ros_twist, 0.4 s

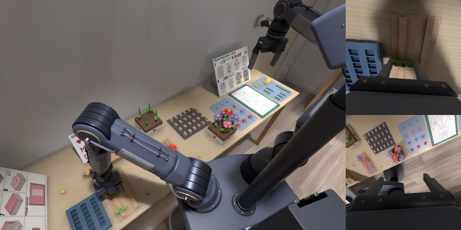R 401 -250 522, 0 0 -100, 0 -100 0, 110. L 232 505 37, 0 0 -100, 30 -95 0, 58. Base. Camera -150 361 924, 65 -24 -73, -30 -95 4

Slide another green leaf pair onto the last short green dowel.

right_twist: {linear: {x: 0.001, y: 0.000, z: 0.000}, angular: {x: 0.00, y: 0.00, z: 0.00}}
right_gripper: {position: 0.110}
left_twist: {linear: {x: 0.167, y: -0.118, z: 0.097}, angular: {x: 0.00, y: 0.00, z: -0.31}}
left_gripper: {position: 0.053}
cmd_vel: {linear: {x: 0.000, y: 0.000}, angular: {z: 0.000}}
